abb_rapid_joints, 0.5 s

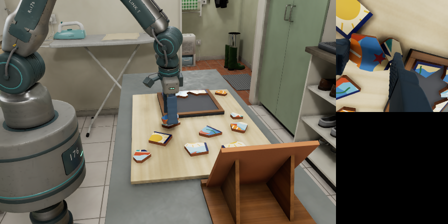R joints -6 25 117 17 40 -24, 490 91 936, -4 18 -98, -27 95 19, 65. Torso joints 178. Base. Camera 599 -777 1355, -11 89 -44, 99 12 -2
MoveAbsJ [-5.5,25.2,117.2,16.9,39.8,-23.5], vmax, fine, tool0;
g_MoveTo 64.7;
Set_torso [178.2];
Set_base [0.0,0.0,0.0];

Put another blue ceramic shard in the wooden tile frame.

MoveAbsJ [-17.6,29.9,108.8,8.2,50.2,-60.6], vmax, fine, tool0;
g_MoveTo 58.9;
Set_base [0.0,0.1,0.0];
